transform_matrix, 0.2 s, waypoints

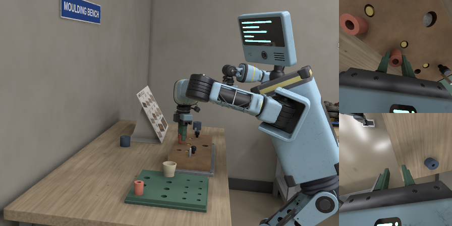R 431 -402 171, -1 0 -100, 98 19 -1, 33. L 513 129 76, 0 0 -100, -71 71 0, 31. Base. Camera -59 1699 519, 37 -91 -19, -92 -39 6
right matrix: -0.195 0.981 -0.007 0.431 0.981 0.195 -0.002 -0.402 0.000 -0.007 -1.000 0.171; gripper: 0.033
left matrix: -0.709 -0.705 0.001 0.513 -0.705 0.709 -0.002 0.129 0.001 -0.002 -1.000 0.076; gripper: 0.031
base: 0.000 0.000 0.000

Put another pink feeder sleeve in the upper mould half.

right matrix: -0.189 0.982 0.002 0.431 0.982 0.189 -0.002 -0.402 -0.003 0.002 -1.000 0.170
left matrix: -0.703 -0.711 0.000 0.513 -0.711 0.703 -0.002 0.129 0.002 -0.001 -1.000 0.072; gripper: 0.000
base: 0.000 0.000 0.001
